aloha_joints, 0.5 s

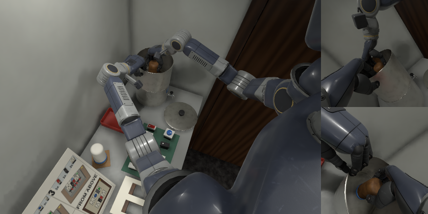R joints 33 51 -54 72 31 -67 13, 643 -216 950, 0 -1 -100, 99 12 0, 44, tips 17 18 124, 21 78 126, 3 77 125, -12 70 122, -28 72 109. L joints -21 50 12 44 50 -63 -72, 626 -129 973, 15 -44 -89, -28 84 -46, 0, tips 15 -38 124, 21 -52 125, 4 -53 127, -12 -64 121, -27 -74 109. Torso joints 654. Base. Camera 100 284 1638, 40 -43 -81, -64 -76 9
[-0.375, 0.877, 0.214, 0.769, 0.872, -1.105, -1.258, 0.00, 0.015, -0.038, 0.124, 0.021, -0.052, 0.125, 0.004, -0.053, 0.127, -0.012, -0.064, 0.121, -0.027, -0.074, 0.109, 0.575, 0.885, -0.937, 1.249, 0.549, -1.177, 0.223, 0.46, 0.017, 0.018, 0.124, 0.021, 0.078, 0.126, 0.003, 0.077, 0.125, -0.012, 0.070, 0.122, -0.028, 0.072, 0.109, 0.654, 0.000, 0.000, 0.000]

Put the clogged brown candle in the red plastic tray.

[-0.374, 0.877, 0.217, 0.766, 0.875, -1.102, -1.255, 0.00, 0.019, -0.064, 0.112, 0.020, -0.042, 0.121, 0.005, -0.042, 0.121, -0.012, -0.060, 0.120, -0.027, -0.072, 0.109, 0.601, 0.938, -0.906, 1.135, 0.888, -1.154, -0.313, 0.30, 0.017, 0.056, 0.112, 0.020, 0.052, 0.119, 0.004, 0.064, 0.122, -0.012, 0.070, 0.122, -0.028, 0.072, 0.109, 0.654, 0.000, 0.000, 0.000]
